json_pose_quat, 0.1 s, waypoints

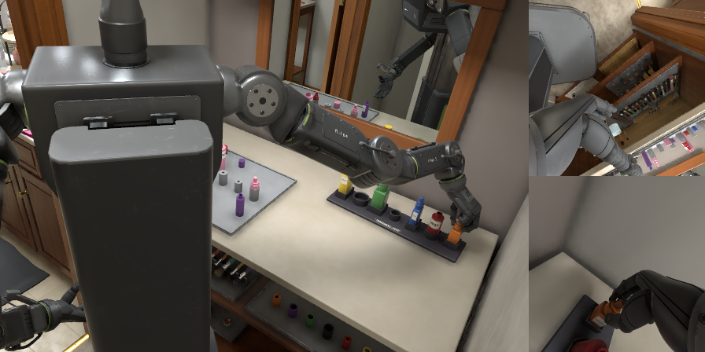R 76 -809 905, 0 0 -100, -84 -54 0, 15, tips 12 25 105, 20 53 105, 5 53 105, -8 34 49, -18 33 44. L 147 114 815, 64 -73 22, -5 25 97, 81, tips 13 10 103, 18 -89 104, 3 -90 105, -11 -90 102, -24 -88 86. Base. Camera -620 -2 1621, 78 -28 -56, -28 -96 8
{"right": {"position": [0.076, -0.809, 0.905], "rotation": [0.001, -0.879, 0.477, -0.002], "gripper": 0.015, "thumb": [0.012, 0.025, 0.105], "index": [0.020, 0.053, 0.105], "middle": [0.005, 0.053, 0.105], "ring": [-0.008, 0.034, 0.049], "little": [-0.018, 0.033, 0.044]}, "left": {"position": [0.147, 0.114, 0.815], "rotation": [0.747, 0.569, 0.256, 0.230], "gripper": 0.081, "thumb": [0.013, 0.010, 0.103], "index": [0.018, -0.089, 0.104], "middle": [0.003, -0.090, 0.105], "ring": [-0.011, -0.090, 0.102], "little": [-0.024, -0.088, 0.086]}, "base": [0.000, 0.000, 0.000]}

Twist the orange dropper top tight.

{"right": {"position": [0.074, -0.808, 0.907], "rotation": [0.002, -0.874, 0.487, 0.001], "gripper": 0.001, "thumb": [0.014, 0.036, 0.101], "index": [0.019, 0.048, 0.103], "middle": [0.005, 0.046, 0.102], "little": [-0.018, 0.034, 0.043]}, "left": {"position": [0.146, 0.114, 0.815], "rotation": [0.748, 0.568, 0.256, 0.229]}}
